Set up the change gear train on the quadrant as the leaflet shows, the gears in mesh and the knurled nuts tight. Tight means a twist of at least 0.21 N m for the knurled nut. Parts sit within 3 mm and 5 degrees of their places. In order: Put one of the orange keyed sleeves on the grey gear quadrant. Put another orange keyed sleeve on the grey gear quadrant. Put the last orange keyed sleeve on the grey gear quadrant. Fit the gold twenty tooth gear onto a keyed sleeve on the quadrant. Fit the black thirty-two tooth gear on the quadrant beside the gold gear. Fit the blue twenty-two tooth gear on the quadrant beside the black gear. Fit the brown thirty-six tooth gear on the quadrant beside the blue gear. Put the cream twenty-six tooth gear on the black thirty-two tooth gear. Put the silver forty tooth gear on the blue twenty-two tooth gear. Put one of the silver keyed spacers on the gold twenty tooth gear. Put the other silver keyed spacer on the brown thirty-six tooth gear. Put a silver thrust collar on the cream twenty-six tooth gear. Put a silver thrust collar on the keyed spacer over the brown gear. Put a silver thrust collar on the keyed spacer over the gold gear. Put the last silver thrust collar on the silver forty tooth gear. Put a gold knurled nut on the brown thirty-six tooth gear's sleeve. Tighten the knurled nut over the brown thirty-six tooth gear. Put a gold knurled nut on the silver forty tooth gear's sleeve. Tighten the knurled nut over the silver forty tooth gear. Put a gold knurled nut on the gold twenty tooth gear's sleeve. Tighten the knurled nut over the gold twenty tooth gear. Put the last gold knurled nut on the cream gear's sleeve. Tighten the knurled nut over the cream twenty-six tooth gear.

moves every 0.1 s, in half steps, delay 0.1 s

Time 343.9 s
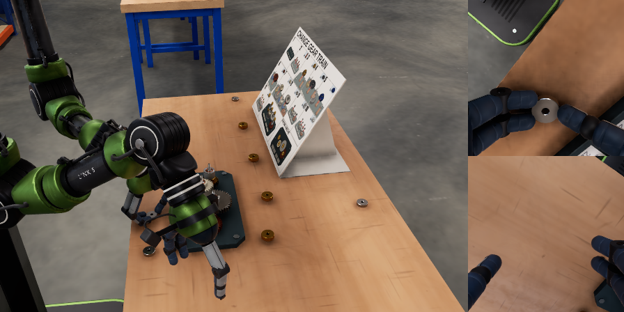C532 R484638391500600500433501574092t500445646i512554647m488554647e396620423 L450670465499600500574500567018t500519629i512484631m488483631e385619522

L498476501
L498476501
L496480502
hold
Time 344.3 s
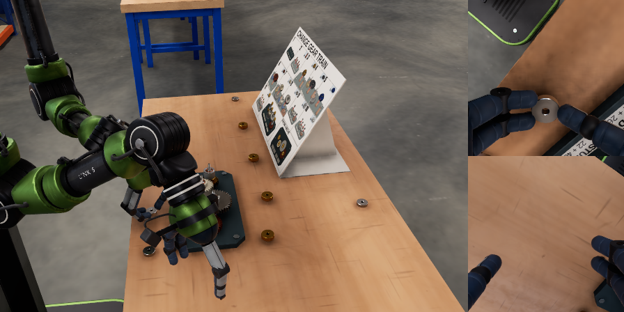C532 R484638391500600500433501574092t500445646i512554647m488554647e396620423 L450667465499600500574500567018t500519629i512484631m488483631e385619522

hold
L498498501
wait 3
L498492501
L498482501
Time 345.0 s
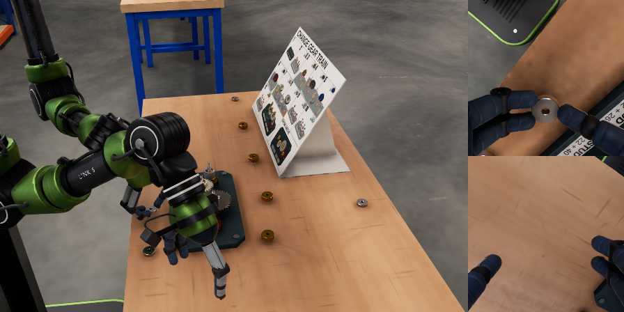C532 R484638391500600500433501574092t500445646i512554647m488554647e396620423 L450666465499600500574500567018t500519629i512484631m488483631e385619522

L501468502
L501458502
L504452503500502500500
L504450503500504500500
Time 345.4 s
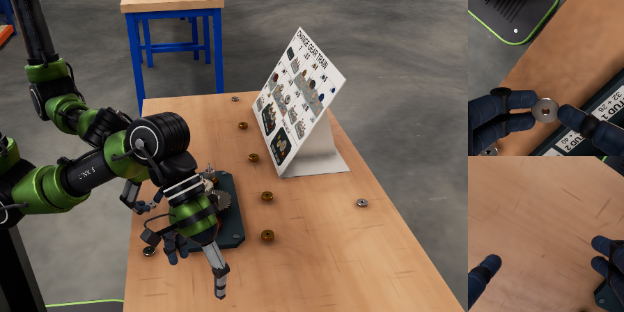C532 R484638391500600500433501574092t500445646i512554647m488554647e396620423 L450661465499600500574500567018t500519629i512484631m488483631e385619522

L505450504
L507452505500506500500
L511452508500506500500
L512452510500508500500
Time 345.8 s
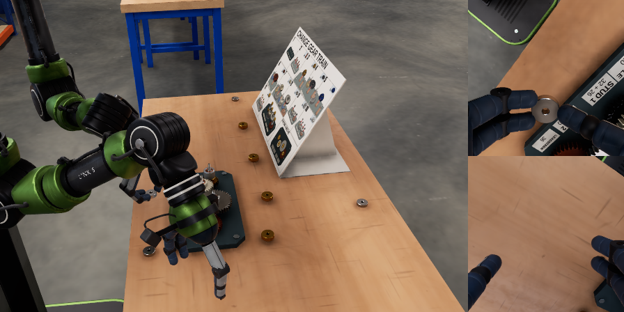C532 R484638391500600500433500574092t500445646i512554647m488554647e396620423 L451654466499600500576501565018t500519629i512484631m488483631e386618521

L517454511500508500500
L521458514502510499500
L526466515502514499500
L532472517500516500500
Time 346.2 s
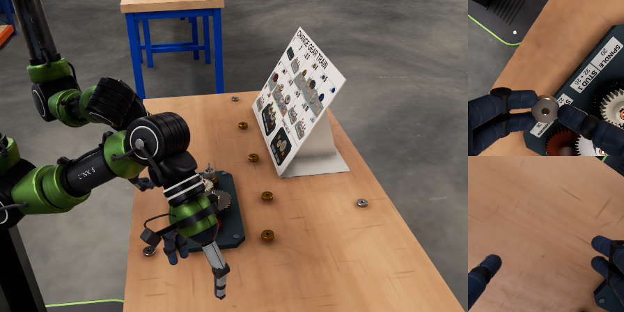C532 R484638391500600500433501574092t500445646i512554647m488554647e396620423 L454647467499600500579500562018t500519629i512484631m488483631e388618520

L538480521500518500500
L540486524499520498500
L544492527499520498500
L542496528499522498500
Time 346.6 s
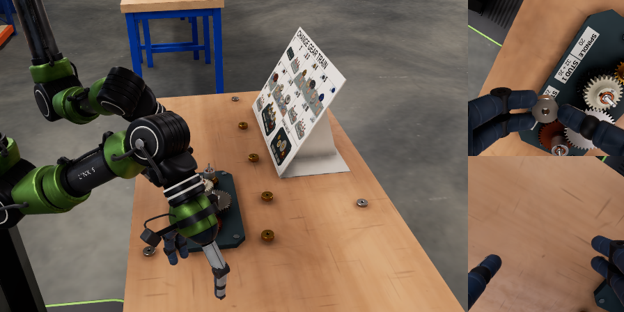C532 R484638391500600500433500574092t500445646i512554647m488554647e396620423 L460644470499600500585500553018t500519629i512484631m488483631e390618519

L542498528500520500500
L541498526500522500500
L541498526500520500500
L543498525499520498500
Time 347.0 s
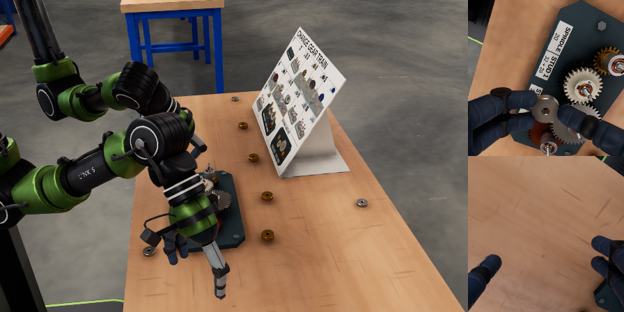C532 R484638391500600500433501574092t500445646i512554647m488554647e396620423 L467644474499600500590501543018t500519629i512484631m488483631e391617520

L543498522499520498500
L543498520499520498500t500497500i500504498
L538500521499520498500
L531500520501516497500
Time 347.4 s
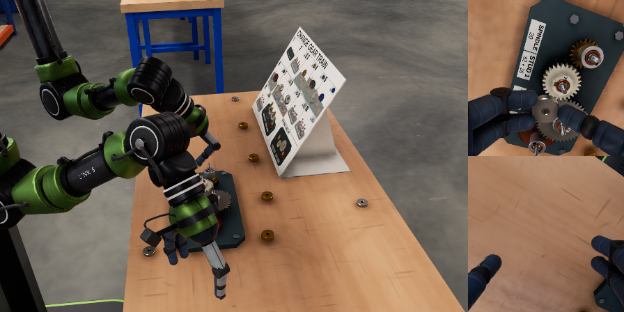C532 R484638391500600500433501574092t500445646i512554647m488554647e396620423 L475643477499600500594501533018t500519629i512484631m488483631e393617521

L522506516500512500500
L512508510
L505508504500504500500
L501506502
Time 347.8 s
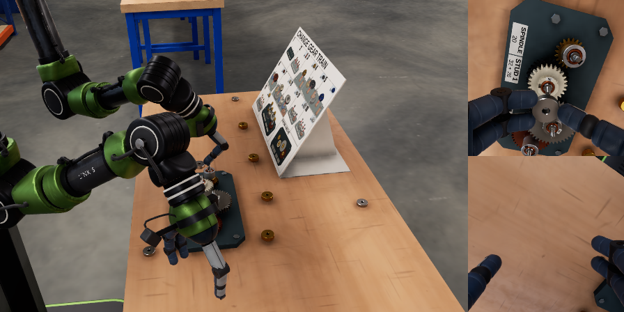C532 R484638391500600500433501574092t500445646i512554647m488554647e396620423 L478645479499600500596501527018t500519630i512484631m488483631e394617521

hold
hold
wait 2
L496502502501500497500
L497506504502500495500
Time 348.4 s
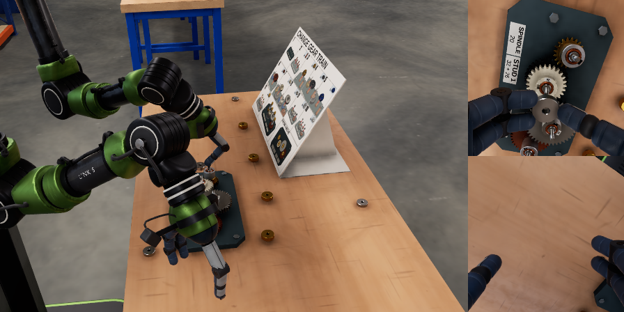C532 R484638391500600500433501574092t500445646i512554647m488554647e396620423 L479645479499600500596500526018t500519630i512484631m488483631e394617522

L496510502502500492500
L496512502502500492500
L496514502
L497514504503500496500
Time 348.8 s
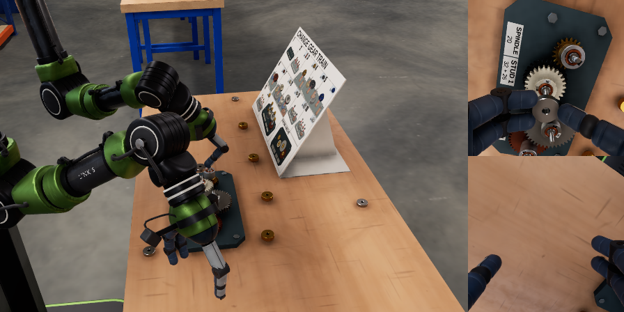C532 R484638391500600500433501574092t500445646i512554647m488554647e396620423 L479647479503600502596497526018t500519630i512484631m488483630e393617522

L496514502
L498512501
L498510501
L498508501
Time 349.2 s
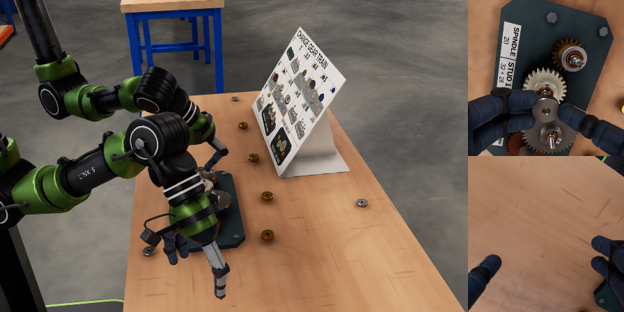C532 R484638391500600500433501574092t500445646i512554647m488554647e396620423 L478649480504600503596495526018t500519630i512484631m488483630e392618523

hold
hold
hold
Lt500496498m500503500
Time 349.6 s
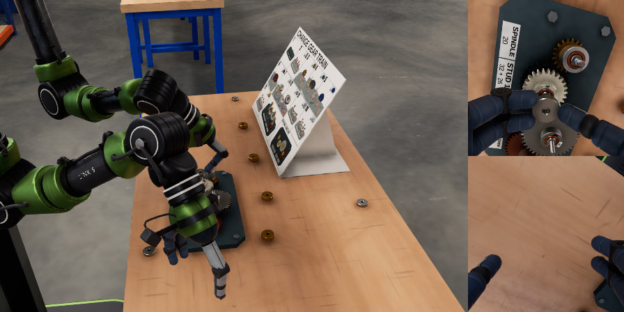C532 R484638391500600500433501574092t500445646i512554647m488554647e396620423 L478650480504600503596495526018t500519630i512484631m488483630e391618523

hold
hold
L499498503
Lt500498499i500502500m500503498
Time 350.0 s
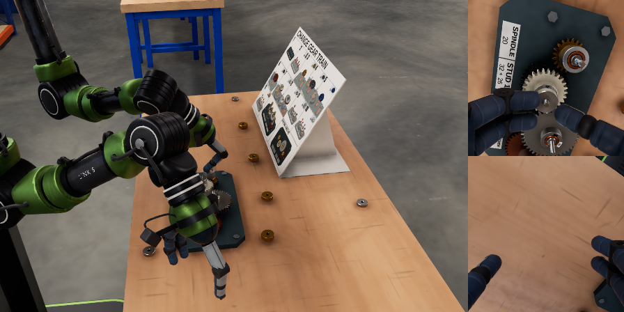C532 R484638391500600500433501574092t500445646i512554647m488554647e396620423 L478650480504600503596495526012t500516628i512487629m488486631e391618523

L501498502t500499502i500501502m500503500
Lt500497502i500503502m500505501
Lt500497501i500504501m500504501
Lt500495500i500505500m500505500
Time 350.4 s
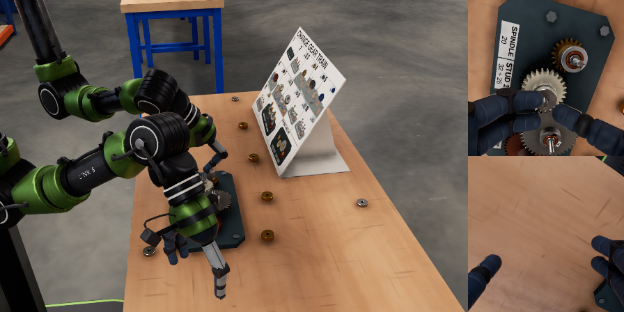C532 R484638391500600500433501574092t500445646i512554647m488554647e396620423 L479650480504600503596495526007t500514630i512489631m488489631e392618523

Lt500495500i500505500m500506500
Lt500495500i500505500m500505500
Lt500495500
Lt500498499i500502499m500502499
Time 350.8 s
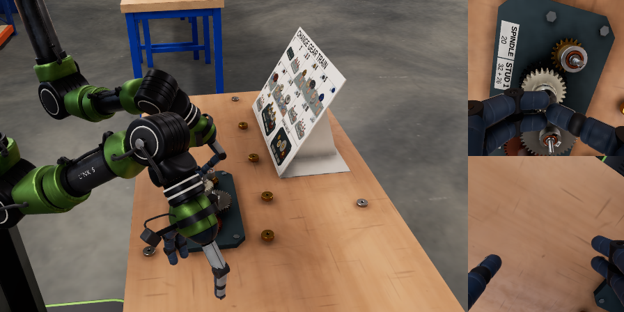C532 R484638391500600500433501574092t500445646i512554647m488554647e396620423 L479650480504600503596495526000t500508629i512495631m488495631e392618523

L496500500t500497498i500503498m500503498
Lt500497498
hold
L498498501
hold
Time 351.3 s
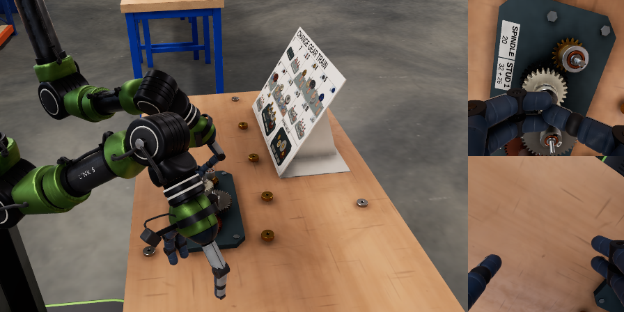C532 R484638391500600500433501574092t500445646i512554647m488554647e396620423 L479650479504600503596495526000t500506628i512497630m488497630e391618523

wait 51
Rt500498500i500502500m500502500
Rt500491501i500509501m500508501
Rt500486501i500515501m500514501
Rt500486500i500516500m500514500
Rt500488499i500511499m500512499
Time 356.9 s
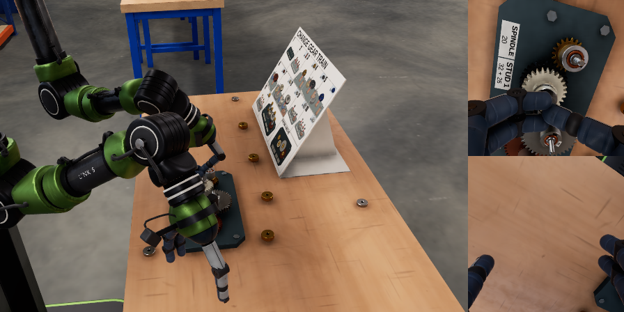C532 R484638391500600500433501574114t500434647i512566648m488565648e396620423 L479650479504600503596495526000t500506628i512497630m488497630e392618523

Ri500506499
hold
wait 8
R493498508t500505500i500495500m500495500 L498480501m500501499
R488500515t500512500i500488500m500488500 L499462503499498498500t500505500i500495500m500495500
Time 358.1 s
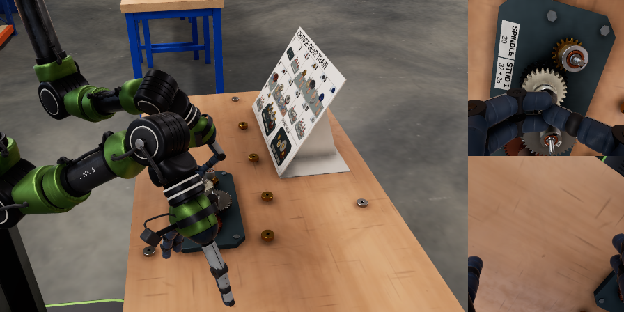C532 R484638391500600500433501574126t500425646i512574646m488574647e396620423 L479650479504600503596495526000t500506628i512497630m488497630e392618523

R479502525500498500500i500488500m500488500 L502448526499492498500t500516501i500485501m500486501
R474502532t500510499i500489499m500489499 L507450555500486500500t500518501i500481501m500481501
R470502538500496500500t500510500i500489500m500489500 L510468587498480501500t500517501i500481501m500481501
R472502544t500511500i500488500m500489500 L513488606498476501500t500510500m500487500
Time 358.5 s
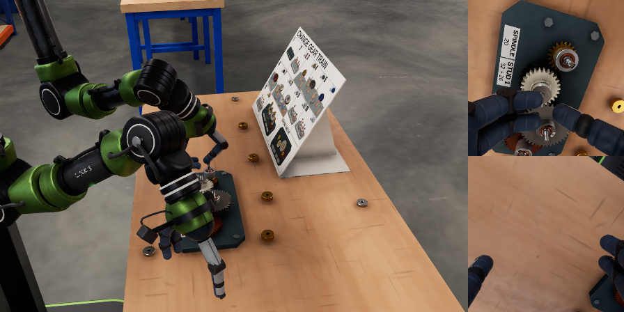C532 R481638394500600500433501574107t500437646i512561647m488561647e393620424 L479644482505600503595495529015t500518629i512485630m488486631e393618523

R470502545500496500500t500512500i500487500m500488500 L514500621498474501500
R470502545t500511500i500488498m500489498 L516504625500472500500
R469502544t500511495i500488492m500488493 L515502628500472500500
R471502543500496500500t500511490i500487486m500487487 L513500627501472502500
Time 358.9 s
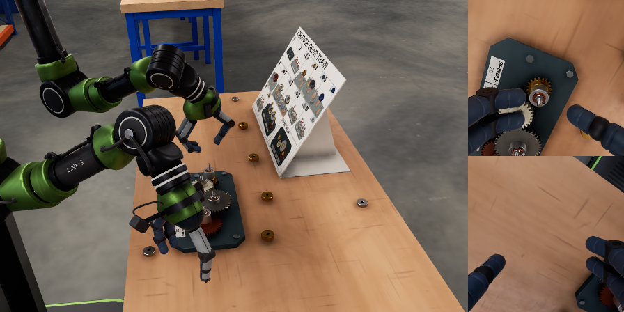C532 R477639401500600499431501572079t500451646i512546646m488547646e387620425 L482643500504600502591496542037t500528629i512474631m488473631e391618527

R472504542t500513484i500488486m500488486 L512498625500472500500
R472506542500496500500t500512488i500490491m500489490 L513500622500470500500
R471508543t500510493i500497497m500497496 L514502620500470500500
R471506543500496500500t500504498i500497499m500497499 L515504619500470500500
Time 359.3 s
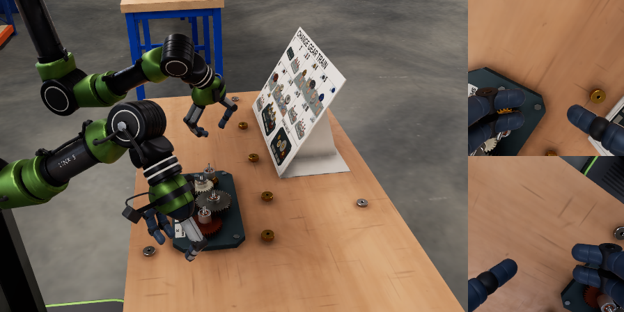C532 R473640407500600499430501571047t500466632i512530631m488531632e382620426 L485643520503600502583497556038t500528629i512473631m488473631e390619531

R471506543i500499500m500499500 L517504618501472502500
R472506542t500503498i500497499m500497499 L520504619501472502500
R469506539501496502500t500501500i500499500m500499500 L519504621500472500500
R468504537t500503499i500498499m500498499 L515504623500472500500
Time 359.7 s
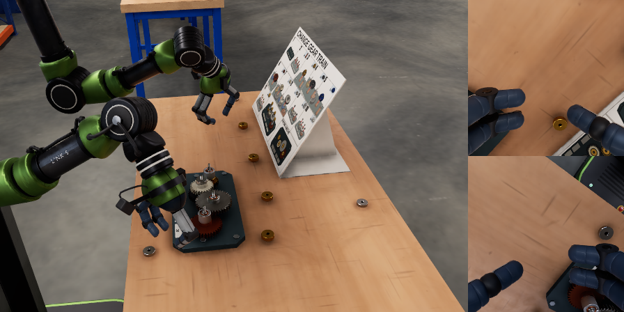C532 R468641414501600499429501570040t500471629i512528631m488528631e376620425 L488644538502600502573498568038t500528629i512473631m488473631e393618533

R468504537t500500501i500500501m500499500 L511504623500472500500
R469506539502496499500 L510500621500472500500
R469504539 L510500621500472500500
R468506537500496500500 L512500621500470500500
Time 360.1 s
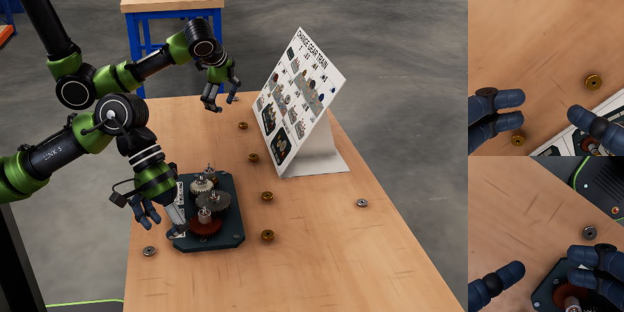C532 R464642420500600499428500569037t500472629i512527631m488527630e372619424 L490644558501600501562499579038t500528629i512473631m488473631e397617537

R469506539 L514504620500470500500
R469508539500496500500i500500499m500501500 L514508617500472500500
R469508539 L514506617500472500500
R470512536 L513502618500472500500
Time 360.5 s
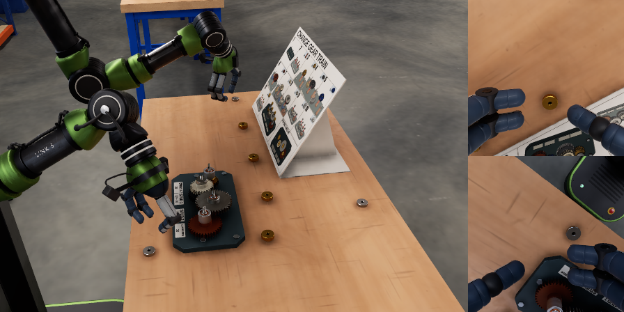C532 R459643427500600499426501567038t500472630i512527631m488526630e367618421 L493645577501600500549500587038t500528629i512473631m488473631e403616542

R470518534500498500500 L508500618501472502500
R476526531 L509500620501472502500
R480534526501496502500 L512500621500472500500
R483540520 L514502621500470500500
